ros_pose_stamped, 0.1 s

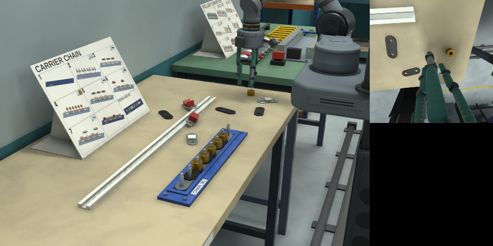R 391 -202 930, 1 1 -100, 62 -78 -1, 46. Base. Camera -81 1454 1471, 37 -84 -39, -91 -41 0
pose: {position: {x: 0.3906, y: -0.2021, z: 0.9299}, orientation: {x: -0.944, y: -0.331, z: -0.004, w: 0.004}}
gripper: {position: 0.0459}
base: {forward: 0.0000, left: 0.0000, turn_left: 0.000}

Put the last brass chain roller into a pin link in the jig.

pose: {position: {x: 0.3944, y: -0.2495, z: 0.9168}, orientation: {x: -0.956, y: -0.293, z: -0.003, w: 0.000}}
base: {forward: 0.0000, left: 0.0001, turn_left: 0.000}
